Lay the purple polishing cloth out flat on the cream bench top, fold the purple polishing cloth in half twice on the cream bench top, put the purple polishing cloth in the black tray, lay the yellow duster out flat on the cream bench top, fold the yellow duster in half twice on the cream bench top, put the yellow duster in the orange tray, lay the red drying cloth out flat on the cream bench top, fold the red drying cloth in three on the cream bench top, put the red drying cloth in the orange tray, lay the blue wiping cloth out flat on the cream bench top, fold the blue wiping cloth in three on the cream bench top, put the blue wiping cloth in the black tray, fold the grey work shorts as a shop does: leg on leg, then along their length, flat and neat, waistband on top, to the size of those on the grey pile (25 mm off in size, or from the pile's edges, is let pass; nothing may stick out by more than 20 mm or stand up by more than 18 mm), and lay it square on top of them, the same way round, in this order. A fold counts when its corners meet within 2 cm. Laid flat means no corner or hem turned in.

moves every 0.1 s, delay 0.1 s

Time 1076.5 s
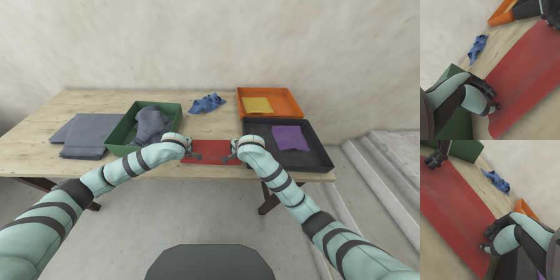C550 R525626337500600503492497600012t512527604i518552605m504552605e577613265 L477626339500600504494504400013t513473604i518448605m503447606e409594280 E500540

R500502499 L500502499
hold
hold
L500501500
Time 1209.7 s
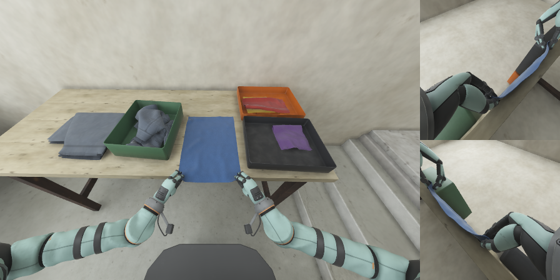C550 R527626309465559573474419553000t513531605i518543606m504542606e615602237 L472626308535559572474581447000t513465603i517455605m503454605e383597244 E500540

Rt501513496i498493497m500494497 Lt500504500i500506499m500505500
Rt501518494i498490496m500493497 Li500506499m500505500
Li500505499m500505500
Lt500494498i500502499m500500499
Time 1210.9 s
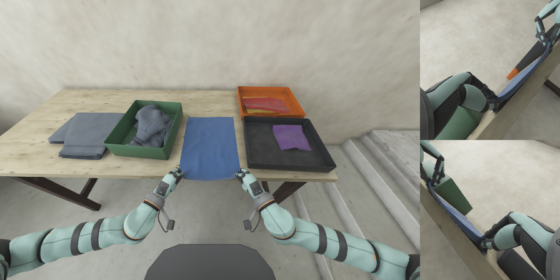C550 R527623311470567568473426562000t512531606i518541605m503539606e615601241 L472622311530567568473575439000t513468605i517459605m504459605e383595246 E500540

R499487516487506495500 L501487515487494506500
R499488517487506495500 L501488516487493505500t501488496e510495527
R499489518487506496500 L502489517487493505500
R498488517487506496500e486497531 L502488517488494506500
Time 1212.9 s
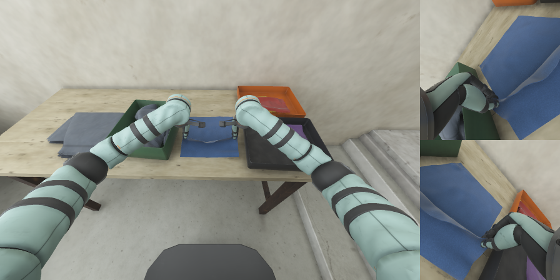C550 R526615352499598480505520598000t512532606i518540605m503538606e580587290 L473614352491598481506481402000t513468605i517459605m504459605e420581293 E500540

R500513518493505501500 L500513517493495499500
R500513517493505501500 L500513517493495499500
R500511516493504501500 L500512516493496499500
R500509513495502501500 L499509513495497499500
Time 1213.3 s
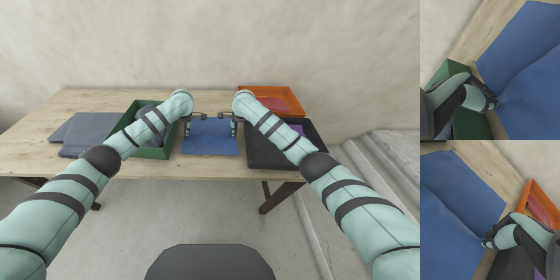C550 R526620360496594467512533594000t512532606i518540605m503538606e572583295 L473619360494594468514469406000t513467605i517459605m504459605e429579296 E500540

R501506508498501500500 L499506508497499500500
L499503503
R500501499500500500500 L500500500501500500500
R500501499
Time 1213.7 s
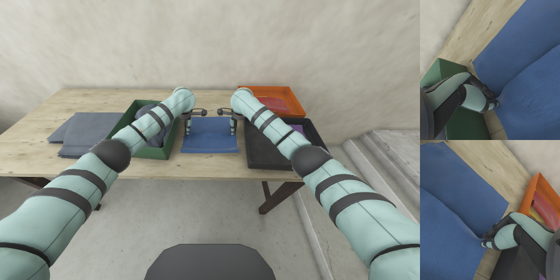C550 R526622364495592462514538591000t512532606i518540605m503538606e567580297 L473622364495592461516462409000t513467605i517459605m504459605e435576298 E500540

hold
R500500499 L500501499
hold
hold
R500499498 L500499498
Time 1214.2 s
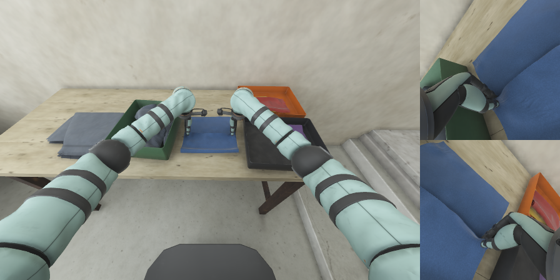C550 R526622364495592462514538591000t512532606i518540605m503538606e567580297 L473622364496592462516463408000t513467605i517459605m504459605e435576298 E500540

hold
hold
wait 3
R501500501 L499501501
R502501503501501500500 L499502503
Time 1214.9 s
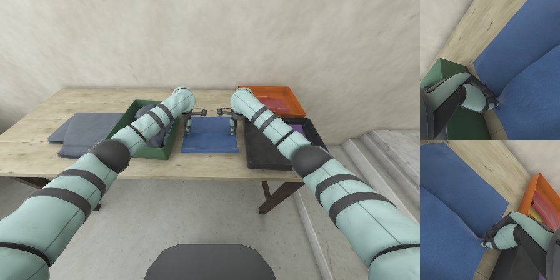C550 R526622364495592462514538591000t512532606i518540605m503538606e567580297 L473622364496592462516463408000t513467605i517459605m504459605e435576298 E500540

R501501504 L499503504
R501501504 L498503504
R501501505 L498502504
R501502505 L499502503
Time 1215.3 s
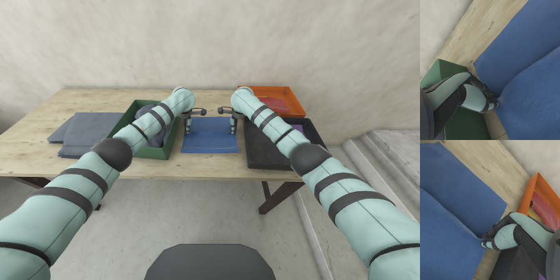C550 R527623366494593463514538591000t512532606i518540605m503538606e566579297 L473623366496592462516463409000t513467605i517459605m504459605e437575299 E500540

hold
L500501500
hold
hold
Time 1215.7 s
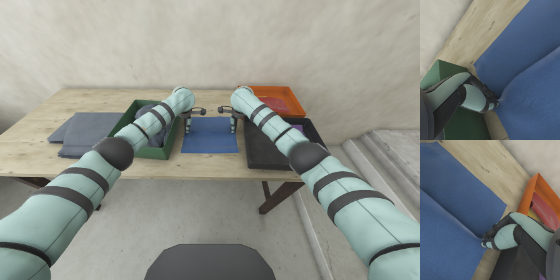C550 R527623367494593463514538592000t512532606i518540605m503538606e564578298 L472623367496592462516463408000t513467605i517459605m504459605e438574299 E500540

hold
R500500500t502515495i499492497m501497498 L500499500
R500499501t501508497i500498499m501503499 L501498501500499500500t501495498i500501499m500498500
R500499501t501496499i500510501m500514501 L501498501t500505500i501490501m499489501
R500500501t500489499i500517501m500515500 L500499501t500512500i500483501m500484500
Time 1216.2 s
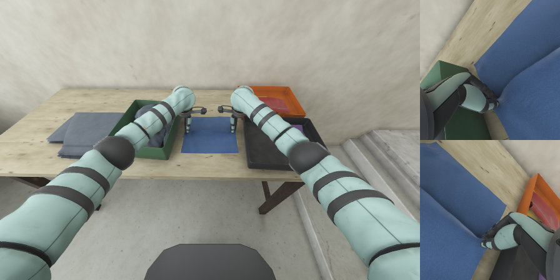C550 R527623368494593463514538591000t512532606i518541605m503541606e564577298 L473623368496592462517463409000t513467604i517457605m504458605e439574299 E500540

Rt501488499i499518500m500515499 Lt500513500i500485499m500486500
Ri499511499m500509499 Lt500508500i500491499
Rt500496500 Li500497499
Ri500501500
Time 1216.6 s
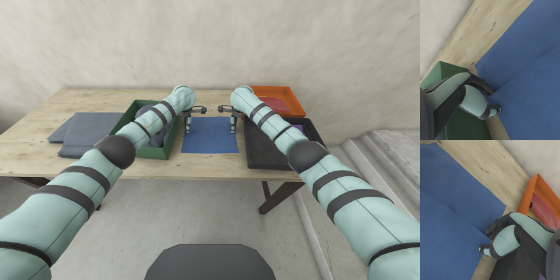C550 R527623368494593463514538591024t513521604i517558605m503557605e563577298 L473622368496592462517463409024t513479604i518442605m504442605e439573299 E500540

Ri500499500 L500500499
R500498499501499500500 L500498499
R500495500502499500500 L500495499502501500500
R500491501504498499500 L501491501504503501500
R499488501505497499500 L501489502505504501500
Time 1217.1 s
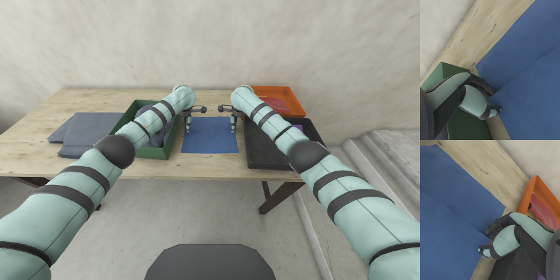C550 R527621369495593464514536592025t513520605i517558605m503558605e564577298 L473621369496593463516464408025t513480604i518442605m504442605e439573299 E500540

R499487499506496499500 L500488501506504501500
R499488497507496499500 L499489498507504500500
R500490493508496500500 L500490492508504500500
R499491488509496500500 L500491488509505500500
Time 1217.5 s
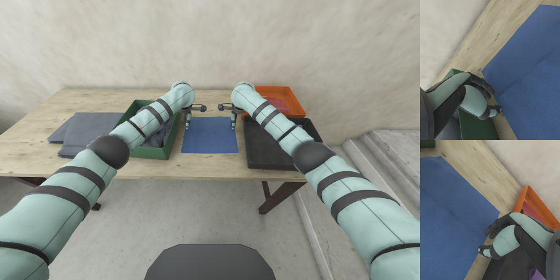C550 R527616369498596473509527596025t513520605i517558605m503558605e568577298 L473616370492596472511473404025t513480604i518442605m504442605e434573299 E500540

R499492485509496499500 L500492485509505500500
R499492485509495500500 L499493484509505499500
R500493487507496500500 L499494486507504499500
R500495490505497500500 L500495489505503500500
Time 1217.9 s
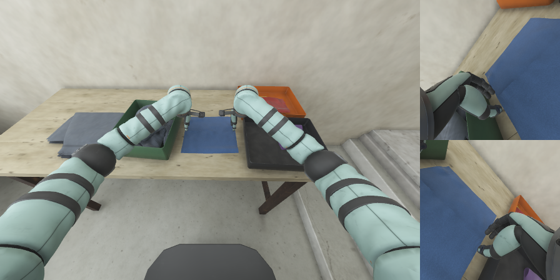C550 R527612364500599487502513599025t513520605i517558605m503558605e576582294 L473612364491599487503487401025t513480604i518442605m504442605e424578295 E500540

R500498494503498500500 L500498494503502500500e493498498
R500500497 L501500497
hold
hold
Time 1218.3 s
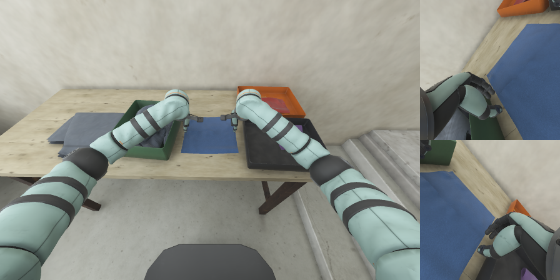C550 R527611362500600492499508600025t513520605i517558605m503558605e580584292 L473611362491599493500493400025t513480604i518442605m504442605e420579294 E500540

hold
hold
hold
R500503494501499500500t500504500i500498500m500497500 L500503495501501500500t500496500i500502500m500503500
R499506489502498500500t500506500i500496500m500495500 L501505491502501499500t500494500i500503500m500505500
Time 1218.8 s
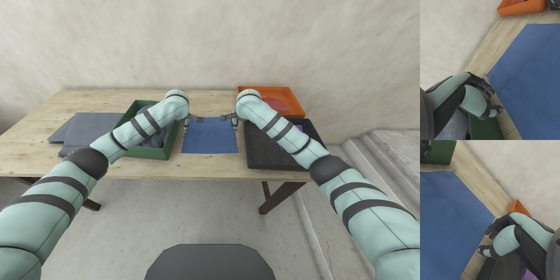C550 R527611362500600492499508600025t513520605i517558605m503558605e579584292 L473611362491599493500493400025t513479604i518442605m504442605e420579294 E500540

R497509484503498500500i500496500 L503508486503502498500m500505500
R496512480504498500500t500504500i500496500m500495500 L504510481504503498500t500496500i500503500m500505500
R496513479504497500500t500502499i500499500m500499500 L503511479504503499500i500503500
R497513480504497500500t500507498i500497499m500498499 L502511480503503499500i500503500
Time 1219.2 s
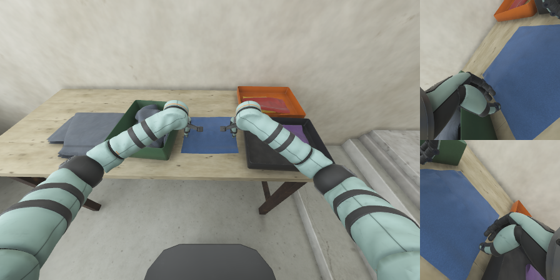C550 R525615354500600498496502600014t513526605i517553605m503552605e583589288 L474615355493600498496498400014t513473604i518445605m504448605e416583291 E500540

R497513484503498500500t500501500i501500500m501500500 L502512485502502498500i500500501
R497513488501498500500t500503500i500498500m500498500 L502512489502502499500t500496499i500501500m500502500
R498512493t501506498i500496499m500497499 L501511493t500499500i500501500m499500500
R499510496t500498500i500499500m500499500 L500510497i500502500
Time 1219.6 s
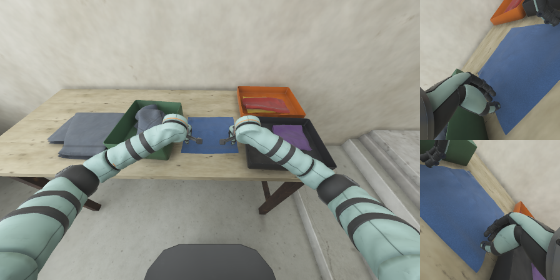C550 R524621349501600501492499600008t513530604i518551605m503551605e586594283 L475620350494600502493502400010t513471604i518447605m504450605e413588286 E500540

R499510497 L500510498i500502500m500499500
R499510498m500501501 L501510498t500501500
R499508499t500498501 L501508498
R500506499 L501506498
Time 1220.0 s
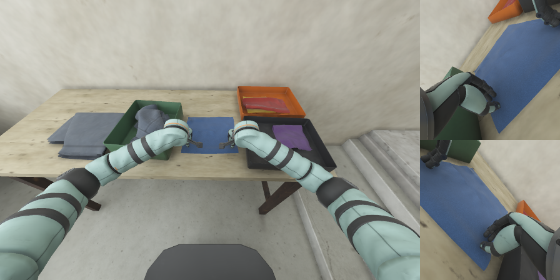C550 R524625348501600501492499600010t513528604i518551605m503551605e586595282 L475624349494600502493502400010t513472604i518449605m503449605e413590285 E500540

R500503499 L501504499
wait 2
R500501499
L500501499
R500502499 L500502499
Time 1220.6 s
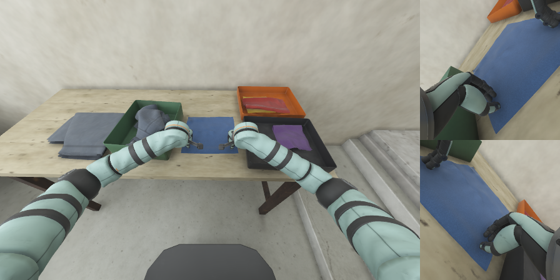C550 R524626348501600501492499600010t513528604i518551605m503551605e586596281 L476625349494600502493502400011t513472604i518449605m504449605e413590285 E500540

hold
R500502499 L500502499
L500502499
L500502499
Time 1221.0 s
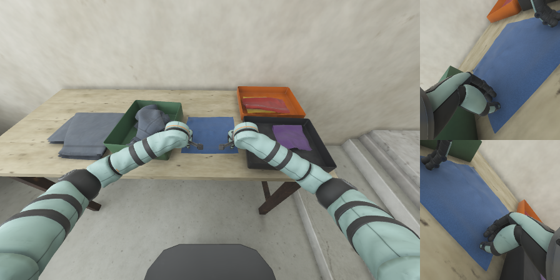C550 R524626348501600501492499600010t513528604i518551605m503551605e586596282 L476626349494600502493502400011t513472604i518449605m504449605e413591285 E500540

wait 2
Rm500501500
R500502498 L500501499
R500502495 L500501496
R500502492 L499502492
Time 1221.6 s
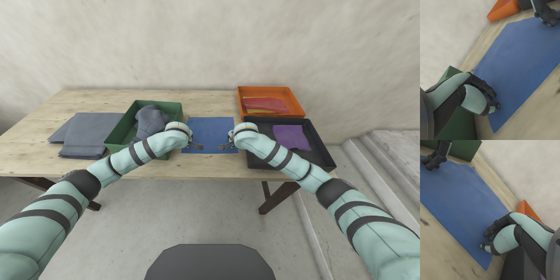C550 R524626347501600501492499600010t513529604i518551605m503551605e586596281 L476626349494600502493502400010t513472604i518449605m504449605e413591285 E500540

R500502488t500498500 L499502487
R500502484 L500502484
R500502483t500498501 L500502484
R500502484t500498501i500501501 L500502484t500501501
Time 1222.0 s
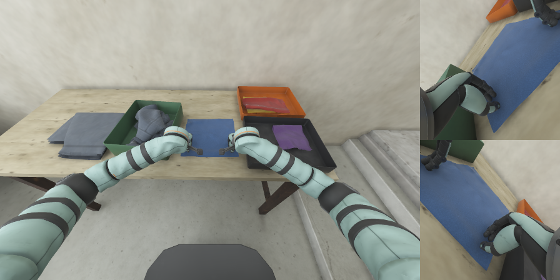C550 R524626342501600501492499600010t513528604i518551605m503552605e587598279 L476626343495600502493502400010t513472604i518449605m504449605e411592283 E500540

R500502484t500502500i500499500m500499500 L500502484
R500503483500500500500t501507498i500495499m500497499 L500502483
R500503483 L499502483
R500502484t500502499i500497499m500498500 L499503484
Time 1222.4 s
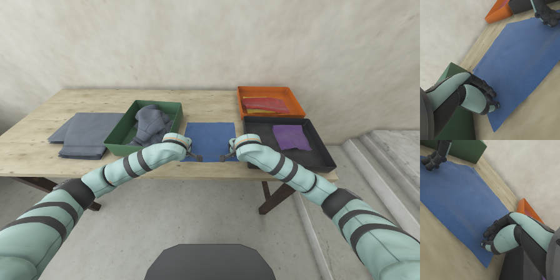C550 R524626335500600502492498600004t513533603i518549605m503550605e589600276 L476626336495600502493502400009t513471605i518449605m504449605e410594280 E500540

R500502484t500499501i499500500 L500502484t500503501
R500502484500500500500t499497501m500500501 L500502483i501500501
R501502483i500501501 L500503483
R500503483 L500503484t500503500
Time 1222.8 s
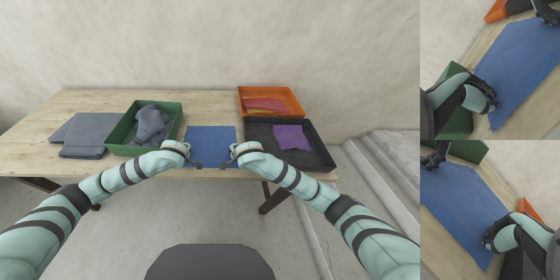C550 R524626329500600502492498600003t513533603i517548605m503549605e590602273 L476626330495600502493502400010t513471605i518448606m504449605e408597277 E500540

R500503484 L500503484500500500500t500503500
R500503483 L500503483t500503500i500501499
R500503483 L500503483t500503500
R500503483 L500502484i499501499
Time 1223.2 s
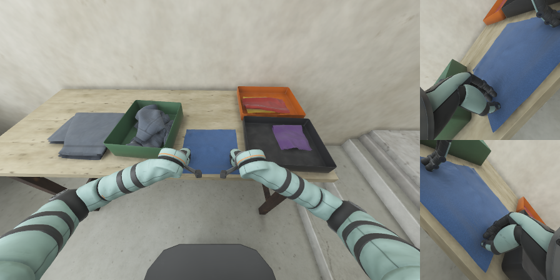C550 R524626322500600502492498600004t513532603i518548605m503549605e591605269 L476626323495600503493503400011t513472604i518449606m504449605e407599274 E500540

R500503483i500501500 L500502484
R500503485t500498501 L500502484i499500500
R500503488 L500502487
R500502491 L500502491
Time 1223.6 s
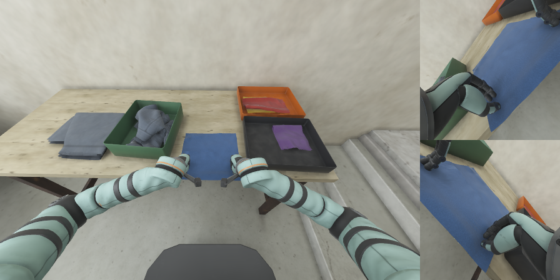C550 R524626316500600502492498600004t513532604i518548605m503549605e591607266 L476626317495600503493502400011t513473604i517449605m504449605e406601271 E500540

R500503495 Lt500501501
R500503497
Li501500500
hold
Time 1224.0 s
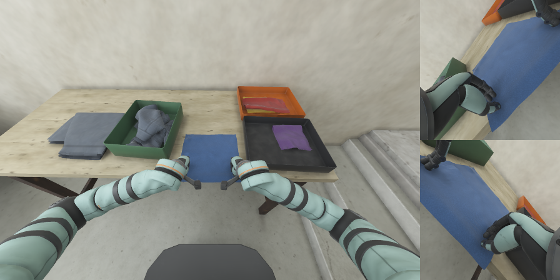C550 R524626314500600502492498600004t513532604i518549605m503549605e591608265 L476626315495600503493502400011t513473605i517449605m504449605e406602270 E500540

Lt500501500
R500501499 L500501499500500499500
R500493498503499501500 L500493498502502496500
R499486497505497501500t500499500 L500486497504503494500
R499489497t500497500i500502500m500502500 L500489497504502496500t500499500
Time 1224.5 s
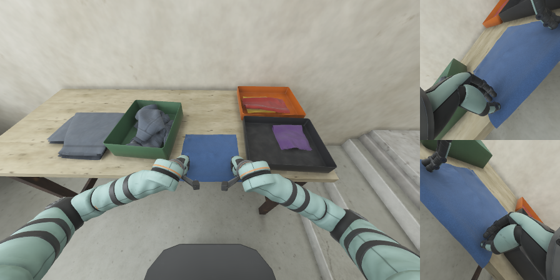C550 R524624314499600505491495599006t513531604i518549605m503549605e592608264 L476623315499600505491504400011t512473605i518449605m504449605e405602269 E500540

R500497498501499500500 L500496499502501499500
hold
hold
L500501499
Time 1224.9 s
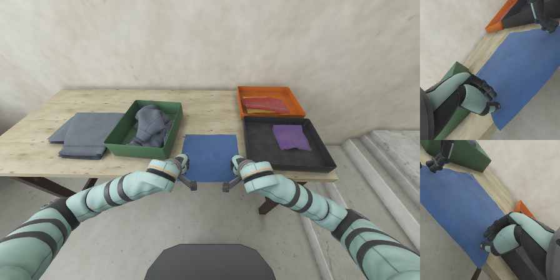C550 R524622313499600506489494599010t513528604i518551605m503551605e592607264 L476621315501600507490507401011t513472605i518449605m504449605e403601269 E500540

hold
R500500498502499500500t500494500i500506500m500506500 L500500498501501500500t500505500i500494500m500495500
R501498497505498501500t500488500i500512500m500511500 L499499497504502499500t500511500i500489500m500489500
R501497496509496502500t500484500i500516500m500515500 L498497495509504498500t500516500i500485500m500485500
R501496493512495502500t500482500i500517500m500517500 L498496492512506497500t500518500i499483500m500483500
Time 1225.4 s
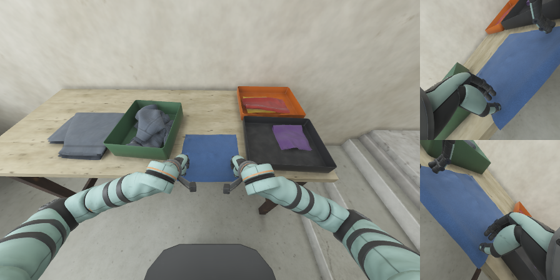C550 R524621313498600510488490599021t513523604i518556605m503556605e594607264 L476621314502600510488510401020t513477605i518444605m503444605e402600268 E500540

R502495491514494503500t500482500i500517500m500517500 L497495491514506497500t500518500i499482500m500482500
R502494492515493503500 L497494491515506497500i500488500m500488500e481492488
R502495492515493503500 L498495491515507497500
R502495492514493503500e522487490 L499496491515507497500
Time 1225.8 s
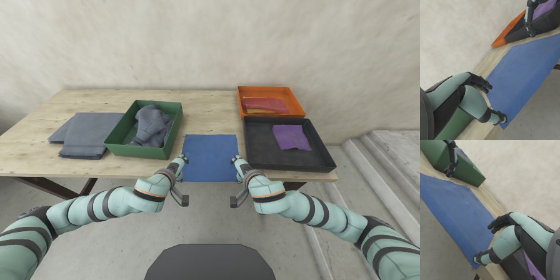C550 R524619311493595530480470593062t512502605i518577605m503576605e602604259 L475618312507595530480531407061t512497605i518423606m503423606e394598263 E500540

R502497492514493504500 L498498491514507497500
R502501491515494504500 L498501491514507496500
R502504491515494505500 L499504490515506495500
R501508491514494506500 L499508490515506494500
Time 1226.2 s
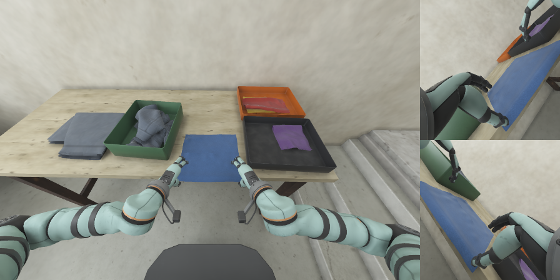C550 R525617308484586549473449581066t512500604i518579605m503578605e611600253 L474616308516586549473551418066t512500605i518422605m503422605e387595256 E500540

R500510491514494506500 L499510491514506494500e490498483
R500510491515494506500 L499511490514506494500
R501512493513494505500e506499486 L499512492512505495500
R500516497509496503500 L500515497509504496500
